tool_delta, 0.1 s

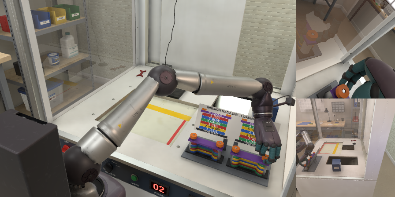R 411 606 678, 0 100 0, 5 0 -100, 20, tips 13 29 124, 23 65 125, 6 63 125, -10 42 58, -22 41 52. Base. Camera 693, 0 49 87, 100 -1 0

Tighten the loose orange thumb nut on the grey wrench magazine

R501500500500500501484t505521494i499490498m500492497r500499502l501500502 B500500500
